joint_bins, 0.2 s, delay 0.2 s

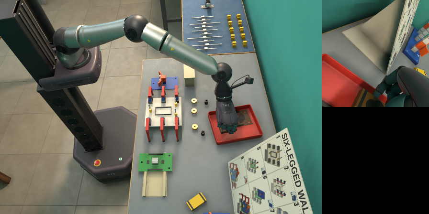R joints 23 74 -15 38 -23 54 76, 665 -418 56, -1 1 -100, 1 -100 -1, 18, tips 15 24 124, 15 68 125, 7 45 63, -10 43 56, -22 42 51. Torso joints 681. Base. Camera 426 -919 972, -2 58 -81, 98 -13 -12

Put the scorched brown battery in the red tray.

128 128 128 128 128 128 128 7 128 128 128 128 128 128 128 128 128 128 128 128 128 128 128 128 128 128 128
